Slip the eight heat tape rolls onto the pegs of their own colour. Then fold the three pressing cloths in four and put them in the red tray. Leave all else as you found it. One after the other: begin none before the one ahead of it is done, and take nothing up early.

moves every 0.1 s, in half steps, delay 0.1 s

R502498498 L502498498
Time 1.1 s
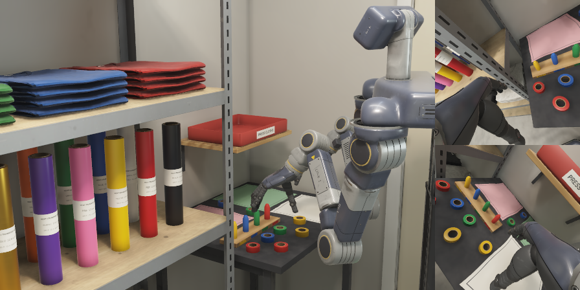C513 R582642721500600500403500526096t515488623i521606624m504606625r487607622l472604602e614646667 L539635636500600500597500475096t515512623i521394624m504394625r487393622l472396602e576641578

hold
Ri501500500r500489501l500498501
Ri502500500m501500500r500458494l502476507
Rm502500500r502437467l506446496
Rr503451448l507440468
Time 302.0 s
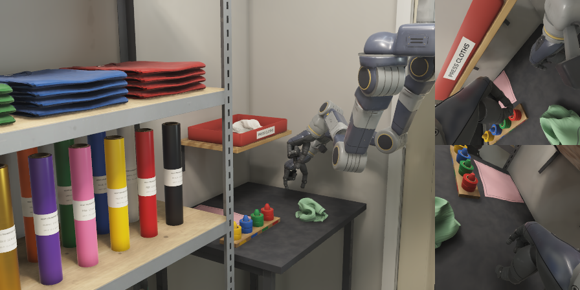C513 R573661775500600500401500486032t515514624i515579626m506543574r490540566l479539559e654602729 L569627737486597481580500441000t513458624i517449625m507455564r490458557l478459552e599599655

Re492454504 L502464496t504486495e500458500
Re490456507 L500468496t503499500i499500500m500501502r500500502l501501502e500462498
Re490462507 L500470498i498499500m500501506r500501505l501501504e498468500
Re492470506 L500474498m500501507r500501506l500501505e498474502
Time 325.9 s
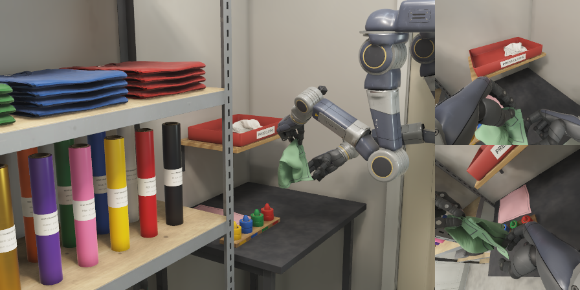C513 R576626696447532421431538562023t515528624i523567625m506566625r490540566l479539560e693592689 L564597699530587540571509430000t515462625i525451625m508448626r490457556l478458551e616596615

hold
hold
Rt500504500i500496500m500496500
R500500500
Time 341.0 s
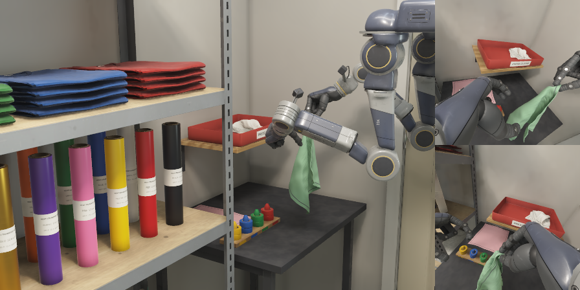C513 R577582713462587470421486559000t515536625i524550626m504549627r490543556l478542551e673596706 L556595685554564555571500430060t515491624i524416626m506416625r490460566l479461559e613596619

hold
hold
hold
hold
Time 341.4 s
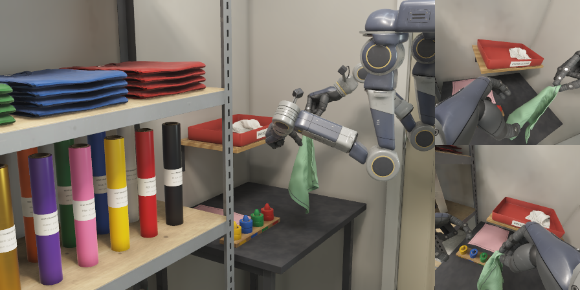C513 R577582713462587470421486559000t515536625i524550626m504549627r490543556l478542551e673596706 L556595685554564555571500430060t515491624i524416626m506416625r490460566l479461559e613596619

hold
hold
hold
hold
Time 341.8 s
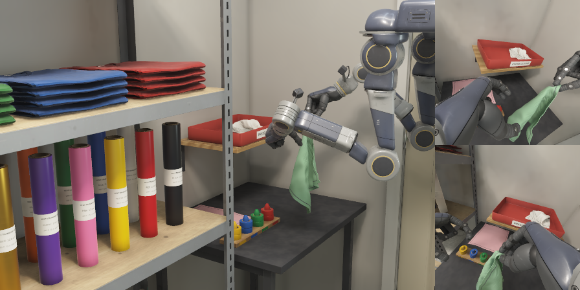C513 R577582713462587470421486559000t515536625i524550626m504549627r490543556l478542551e673596706 L556595685554564555571500430060t515491624i524416626m506416625r490460566l479461559e613596619

hold
hold
hold
hold
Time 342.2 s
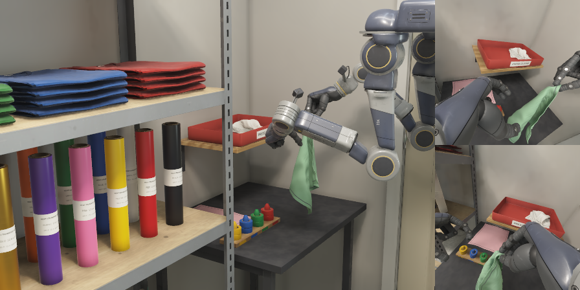C513 R577582713462587470421486559000t515536625i524550626m504549627r490543556l478542551e673596706 L556595685554564555571500430060t515491624i524416626m506416625r490460566l479461559e613596619

hold
hold
hold
hold
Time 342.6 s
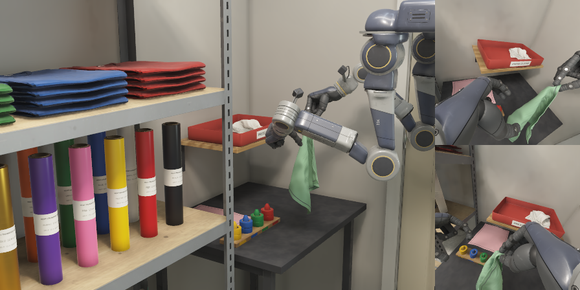C513 R577582713462587470421486559000t515536625i524550626m504549627r490543556l478542551e673596706 L556595685554564555571500430060t515491624i524416626m506416625r490460566l479461559e613596619

hold
hold
hold
hold
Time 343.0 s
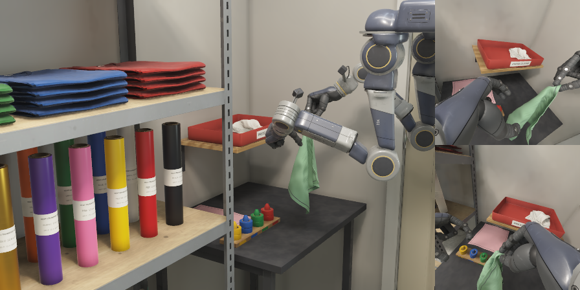C513 R577582713462587470421486559000t515536625i524550626m504549627r490543556l478542551e673596706 L556595685554564555571500430060t515491624i524416626m506416625r490460566l479461559e613596619

hold
hold
hold
hold
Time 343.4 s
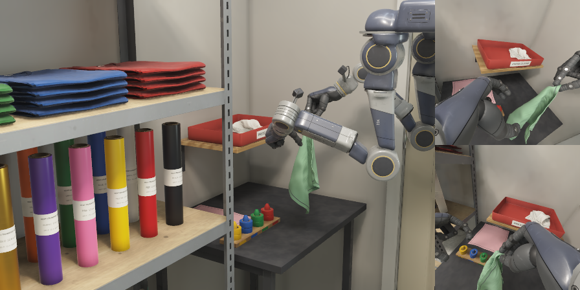C513 R577582713462587470421486559000t515536625i524550626m504549627r490543556l478542551e673596706 L556595685554564555571500430060t515491624i524416626m506416625r490460566l479461559e613596619

hold
hold
hold
hold
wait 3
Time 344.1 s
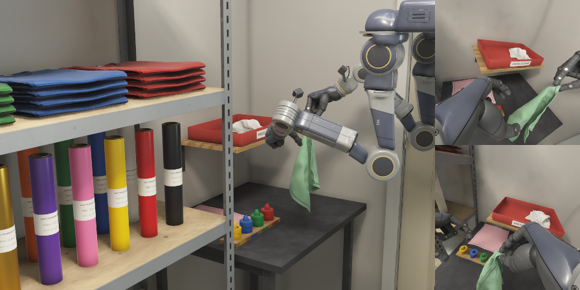C513 R577582713462587470421486559000t515536625i524550626m504549627r490543556l478542551e673596706 L556595685554564555571500430060t515491624i524416626m506416625r490460566l479461559e613596619

hold
hold
hold
hold
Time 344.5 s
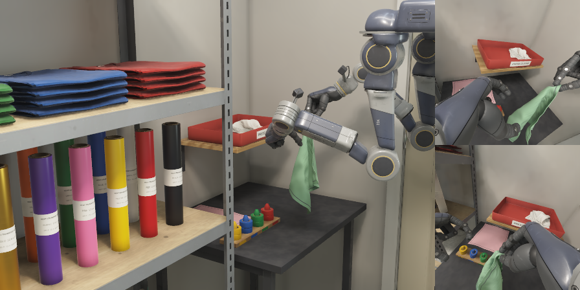C513 R577582713462587470421486559000t515536625i524550626m504549627r490543556l478542551e673596706 L556595685554564555571500430060t515491624i524416626m506416625r490460566l479461559e613596619

hold
hold
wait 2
R502498502500504500500 L502506498t500495500i500504500m500504500
R500498506500508500500 L500512498502498498500i500505500m500505500
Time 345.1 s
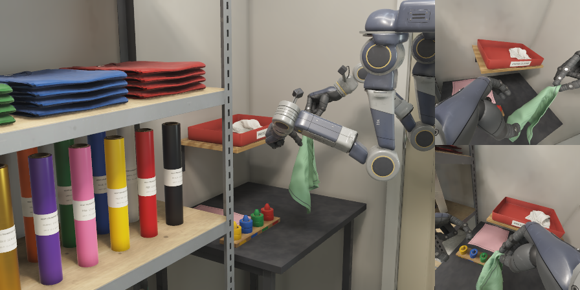C513 R577582713462587470421486560000t515536625i524550626m504549627r490543556l478542551e673596706 L556595685554564555571500430060t515491624i524416626m507416625r490460566l479461559e613596619

R498498506500512500500 L498518498506494496500t500499500i499500500m500501500
R498498508500514500500 L496524498506492496500t500494500i500502500m500502500
R496498508500516500500 L496526496506492496500t500499500m500501500
R496500508500516500500 L496524494506492496500t501493500i500504500m500504500l500500499
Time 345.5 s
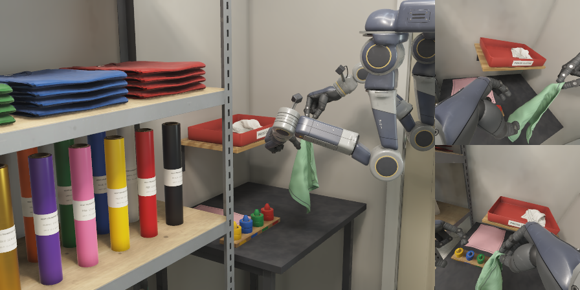C513 R576582715460588473427487567000t515536625i524550626m504549627r490543556l478542551e672596706 L555599685553561559574500433051t515485624i524419626m506420625r490460566l479461559e617596618

R496502508502516500500 L498524494506492496500t500501500i500501500m500501500l500499500
R497500510502518500500 L500526496506492496500l500500501
R497500510500518500500 L498526496506492496500m500499500l500500501
R497500510500516500500 L498526498506494496500m500499500
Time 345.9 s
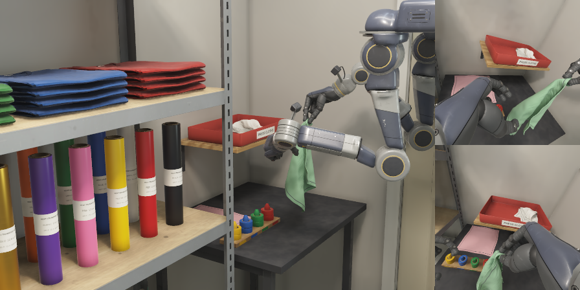C513 R575582717457588479436486576000t515536625i524550626m504549627r490543556l478542551e670596707 L554605685552556565578500437048t515485624i524421626m506421625r490460566l478461560e620596616

R497500510500516502500 L500526500506492496500
R497500510500516502500 L502526502506492498500
R499500510500516500500 L502524504506492498500
R499500510500516500500 L504522506506492496500
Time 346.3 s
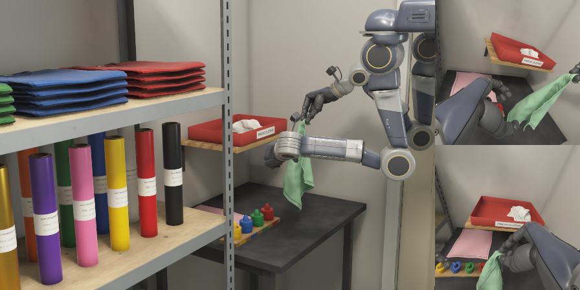C513 R574582720454587484446486583000t515536625i524550626m504549627r490543556l478542551e668596708 L553610685550552570581500442049t515485624i524421626m506421625r490460566l478461560e623595615

R497498510500516500500 L504526508504492496500
R497498510500516500500 L505526510504492498500
R497500510500516500500 L505526510506492498500
R496500508500516500500 L504526508506492498500
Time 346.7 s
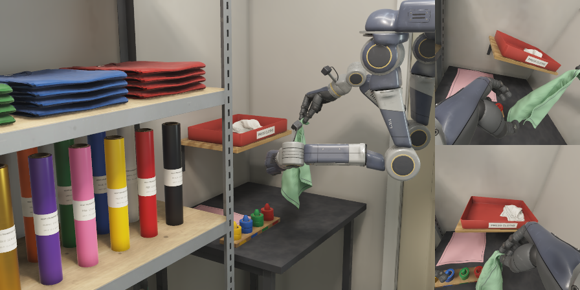C513 R573582722453587490456486589000t515536625i524550626m504549627r490543556l478542551e665596709 L554616687547548574585500447049t515485624i524421626m506421625r490460566l478461560e626594613

R496500508500516500500 L504524508506492498500
R496498508500516500500 L502524508506492498500
R496498508500516500500 L504522508506492498500
R498500508500514500500 L504520506504492496500
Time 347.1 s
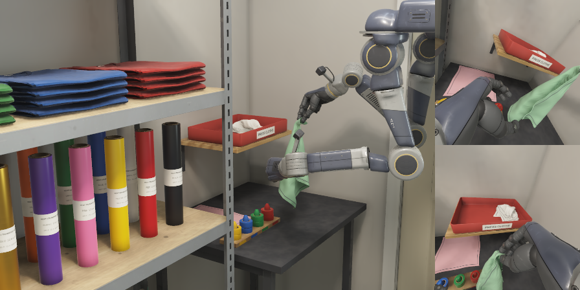C513 R571582725452587496467486594000t515536625i524550626m504549627r490543556l478542551e661595710 L554621689544543579587500452049t515485624i524421626m506421625r490460566l478461560e628594612

R500498506500510500500 L504516504502494498500
R500498504500506500500 L502512502502496500500
L502506502502498500500
hold
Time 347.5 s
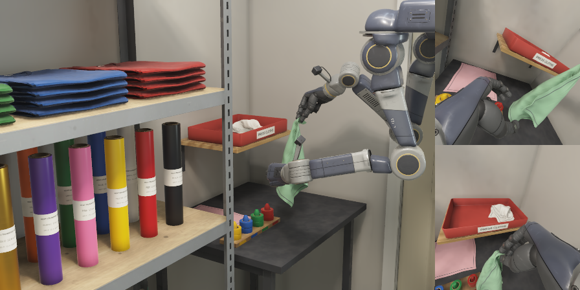C513 R571582726452588499474487596000t515536625i524550626m504549627r490543556l478542551e660595710 L554625690541541582589500455049t515485624i524421626m506421625r490460566l478461560e629594611

hold
hold
hold
hold
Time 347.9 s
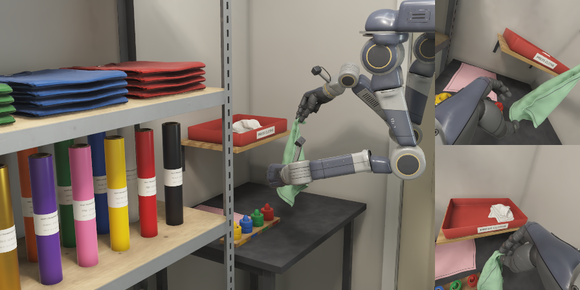C513 R571582726452588499474487596000t515536625i524550626m504549627r490543556l478542551e660595710 L554625690541541582589500455049t515485624i524421626m506421625r490460566l478461560e628594611

L502498500
hold
hold
hold
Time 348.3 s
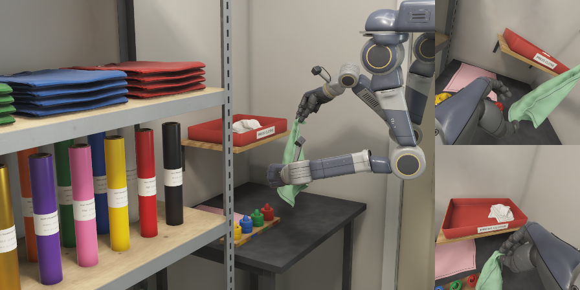C513 R571582726452588499474486595000t515536625i524550626m504549627r490543556l478542551e660595710 L554625690541541582589500455049t515485624i524421626m506421625r490460566l478461560e628594611

hold
hold
hold
hold
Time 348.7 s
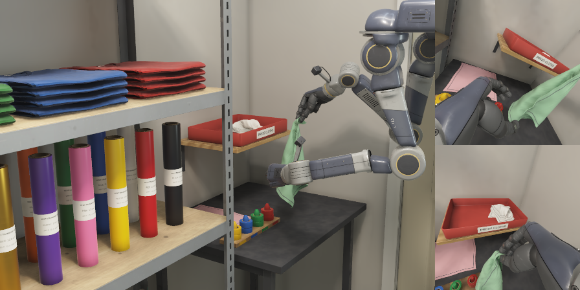C513 R571582726452588499474487595000t515536625i524550626m504549627r490543556l478542551e660595710 L554625690541541582589500455049t515485624i524421626m506421625r490460566l478461560e628594611

hold
hold
hold
hold
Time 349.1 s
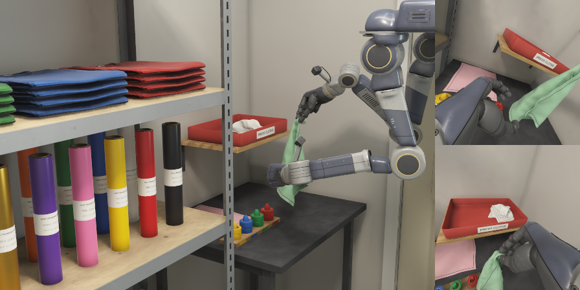C513 R571582726452588499474487595000t515536625i524550626m504549627r490543556l478542551e660595710 L554625690541541582589500455049t515485624i524421626m506421625r490460566l478461560e628594611

hold
hold
hold
hold
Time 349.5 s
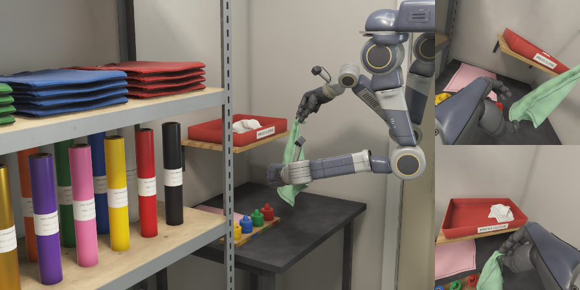C513 R571582726452588499474486595000t515536625i524550626m504549627r490543556l478542551e660595710 L554625690541541582589500455049t515485624i524421626m506421625r490460566l478461560e628594611

hold
hold
hold
hold
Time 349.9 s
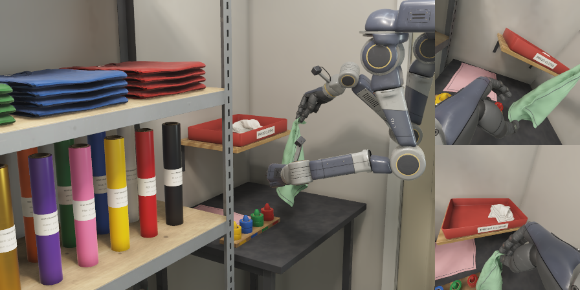C513 R571582726452588499474486595000t515536625i524550626m504549627r490543556l478542551e660595710 L554625690541541582589500455049t515485624i524421626m506421625r490460566l478461560e628594611

hold
hold
hold
hold
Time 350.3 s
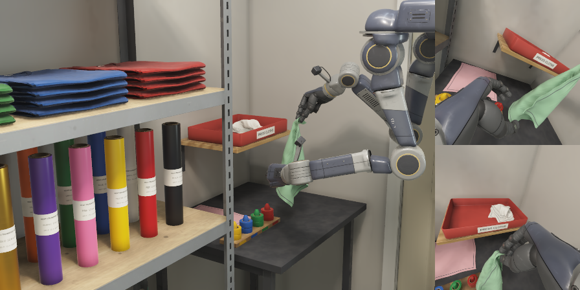C513 R571582726452588499474487595000t515536625i524550626m504549627r490543556l478542551e660595710 L554625690541541582589500455049t515485624i524421626m506421625r490460566l478461560e628594611

hold
hold
hold
hold
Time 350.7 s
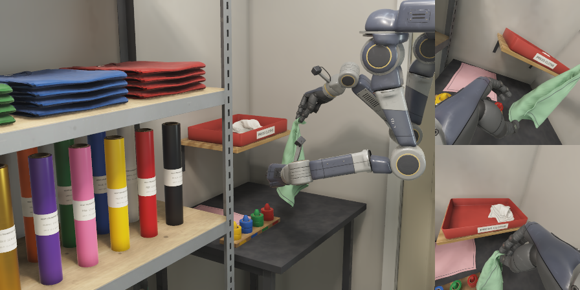C513 R571582726452588499474487595000t515536625i524550626m504549627r490543556l478542551e660595710 L554625690541541582589500455049t515485624i524421626m506421625r490460566l478461560e628594611

hold
hold
hold
hold
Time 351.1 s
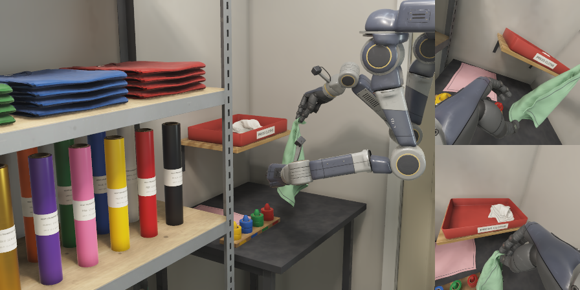C513 R571582726452588499474487595000t515536625i524550626m504549627r490543556l478542551e660595710 L554625690541541582589500455049t515485624i524421626m506421625r490460566l478461560e628594611

hold
hold
L506502508502498500500t500495500i500505500m500505500
L511506515504496498500
L515510523504494498500t500495500i500506500m500505500
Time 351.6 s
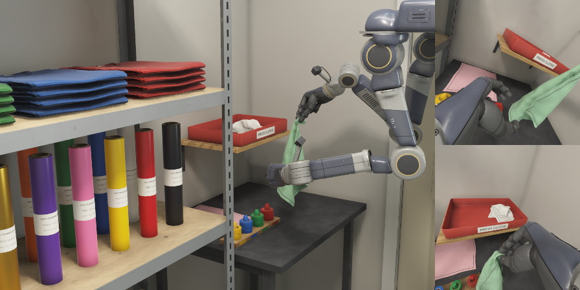C513 R571582726452588499474486595000t515536625i524550626m504549627r490543556l478542551e660595710 L555625692540540582590500456045t515483624i524424626m506423625r490460566l478461560e629593611

L520510531506494498500t500496500i500505500m500505500
L520510535506494498500t500496500
L518508537506494498500t500499500m500501500
L516508537506496498500t500492499i499505499m500504499r500500499l501500499
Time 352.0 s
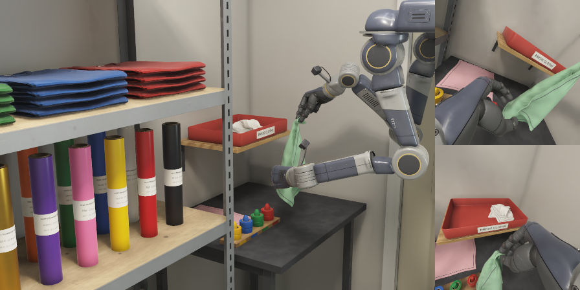C513 R571582726452588499474486595000t515536625i524550626m504549627r490543556l478542551e660595710 L558627699538536586592500460034t515478624i524429626m506429625r490460566l478461560e630593609

L514510535506498498500t500498500i500502500m500501500r500500501l501500500
L514508531t501493499i500503499m500504499r500500499l500500498
L516508527502498500500t500503500i500497500m500499500r500500501l500500501
L513506519502500500500i500497500l500500501
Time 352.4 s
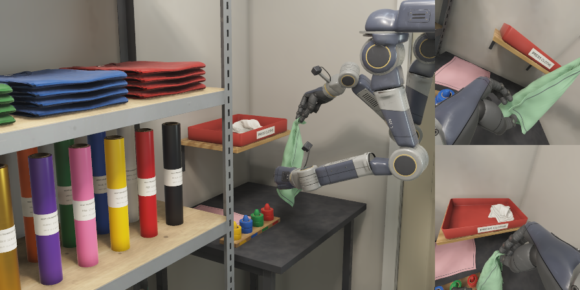C513 R571582726452588499474487595000t515536625i524550626m504549627r490543556l478542551e660595710 L561629706537532587592500461025t515473624i523433625m506432624r490460565l479461559e628593609

L511506513502500500500m500498501l500500501
L506502508
hold
hold
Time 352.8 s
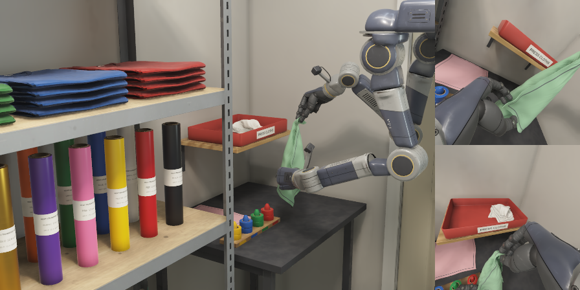C513 R571582726452588499474487595000t515536625i524550626m504549627r490543556l478542551e660595710 L563630709537531588592500462032t515477624i523430625m506430625r490460566l478461560e627594609

hold
Lt500496500i500504500m500505500
hold
Li500504500m500505500
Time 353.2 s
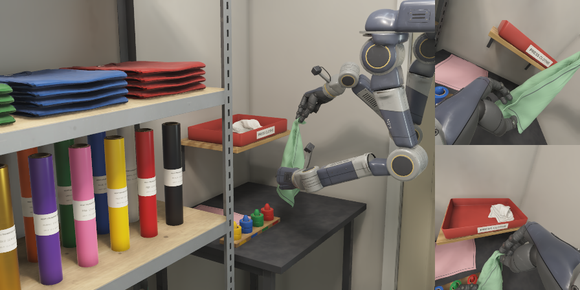C513 R571582726452588499474487595000t515536625i524550626m504549627r490543556l478542551e660595710 L563630709537531588592500461028t515475624i523432625m506433625r490460566l478461560e627594609

Lt500497501i500504500m500505500
Li500504500m500505500
Lt500496500i500504500m500505500
Lt500495500i500504500m500505500
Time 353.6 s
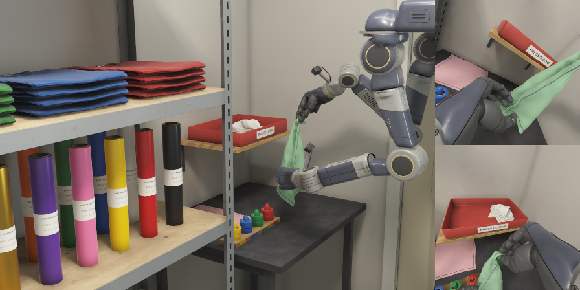C513 R571582726452588499474487595000t515536625i524550626m504549627r490543556l478542551e660595710 L563630709537531588592500461019t515472625i523437625m506439625r490460566l478461560e627594609

Lt500495500i500504500m500505500
Lt500495500i500504500m500506500
Lt500495500i500505500m500506500
Lt500495500i500505500m500506500
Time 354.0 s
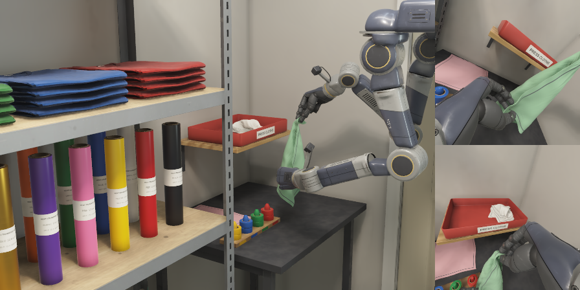C513 R571582726452588499474487595000t515536625i524550626m504549627r490543556l478542551e660595710 L563630709537531588592500461007t515465625i524442625m506446626r490460566l478461560e627594609

Lt500495500i500505500m500506500
Lt500495500i500505500m500505500
Lt500494500i500505500m500504499
Lt500492499i500505499
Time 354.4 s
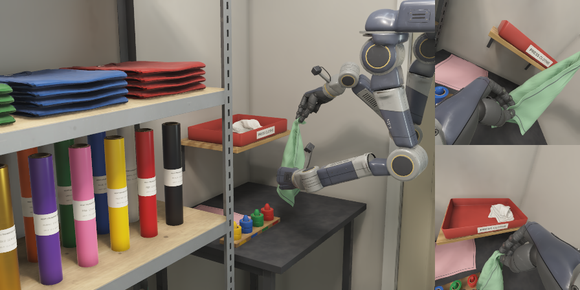C513 R571582726452588499474487595000t515536625i524550626m504549627r490543556l478542551e660595710 L563630709537531588592500461000t515462625i524448626m507451627r490460566l478461560e627594609

Lt500491499i500505499
Lt500492497i499503499m499505497r500500499
Lt500486495i498506498m498509496r500500497l501500498
Lt501478492i496511496m498512494
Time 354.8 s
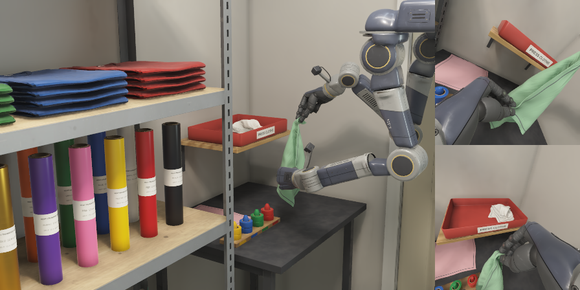C513 R571582726452588499474487595000t515536625i524550626m504549627r490543556l478542551e660595710 L563630709537531588592500461000t515460626i524450626m507450627r490460566l478461560e627594609

Lt502476492i497511496m498511494r500500497l501500497
Li497510496r500500497
Lr500500497l501500497
Lr500500497
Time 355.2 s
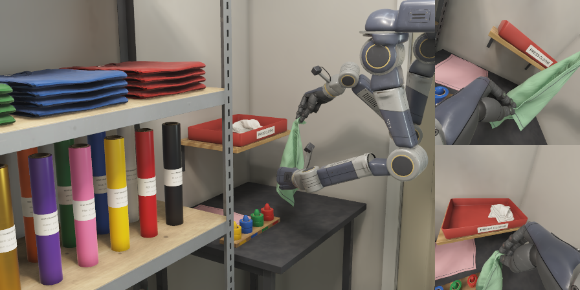C513 R571582726452588499474487595000t515536625i524550626m504549627r490543556l478542551e660595710 L563630709537531588592500461000t516458626i525451625m503454625r490460562l479461556e627594609

Lr500500497l500500498
R506500500502498500500 L500496494496502502500r500499497l500500498
R510502499502494498500 L497492486492502504500l500499498
R512504497500490498500 L497486480486504507500r500499498l500499498
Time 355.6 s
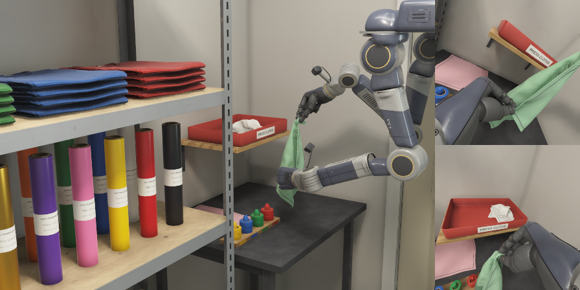C513 R571582726452588499472486595000t515536625i524550626m504549627r490543556l478542551e661595710 L562630708537533587592500461000t516458626i525451625m503454625r490460558l479461553e628593609

R514508497500488498500 L498482474482506507500r500499498
R516508499502486496500 L494482470481506509500l500499499
R516508499502486496500 L492482470481506509500r499499499l500499499
R516508499502486498500 L490480473481506509500r499498499l500499499
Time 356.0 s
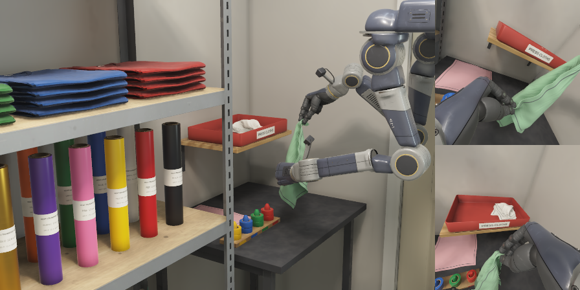C513 R574584726455589495463486592000t515536625i524550626m504549627r490543556l478542551e666596709 L561627702538546580590501457000t516458626i525451625m503455625r490459556l478459552e630593608

R516508501502486498500 L490478475481506509500l500499499
R516508499502486496500 L492478474481506509500
R516508497502486496500 L492478474481506511500
R518512497504486496500 L496478474481506511500
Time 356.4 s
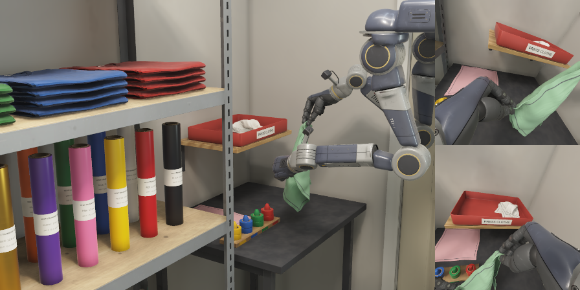C513 R577586726458590491453486587000t515536625i524550626m504549627r490543556l478542551e671596707 L559623696537560571588500453000t516457626i525451625m503455625r490457556l478458551e630593608

R520516495504486498500 L500476474481506513500
R522518495504486496500 L506476474483506513500
R522518495504486496500 L509476475485506513500
R522520495504488496500 L507476476485506515500
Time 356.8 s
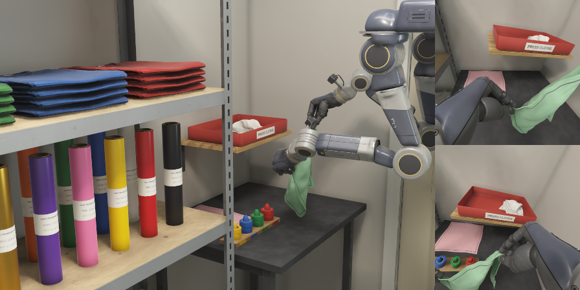C513 R581590725462592490444486581000t515536625i524550626m504549627r490543556l478542551e678596703 L558619690533573560586502450000t516457626i525451625m503455624r490457556l478458551e631592607

R522522495504488496500 L505478478483506515500
R522522493504486496500 L505478476483506515500
R521520491504486496500 L506476474483504515500
R521520491506488496500 L506476472483504515500
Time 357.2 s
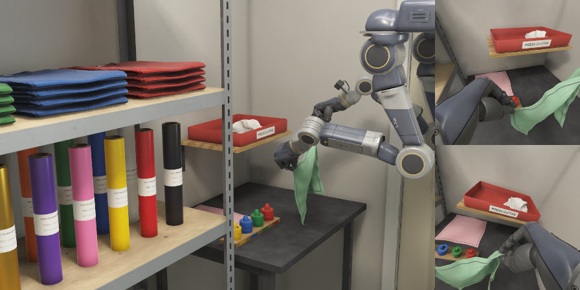C513 R586595723466593488435486575000t515536625i524550626m504549627r490543556l478542551e686595699 L559614685526583550584506446000t516457626i525451625m503455624r490457556l478458551e632592606

R521520491506488494500 L506476472485506515500
R521520491504486494500 L506476474485506515500
R521520491504486496500 L507476476483504515500
R525524486506488496500 L511478477485502515500
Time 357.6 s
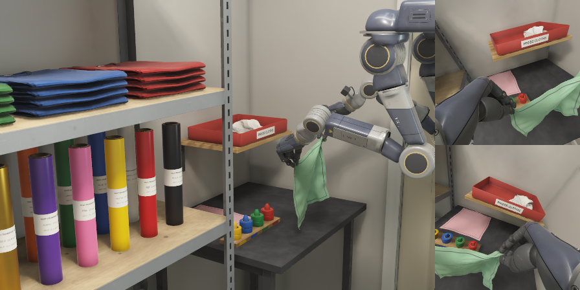C513 R590599722471595488427486567000t515537625i524550626m504549627r490543556l478542551e692594695 L559610678518591538581509442000t516457626i525451625m503455624r490457556l478458551e634591605

R529526482506488496500 L515484477485500517500
R527524482506490496500 L517488477487500517500
R523520485506494496500 L517490481489500515500
R517516489504496496500 L513492485491498511500t501480492
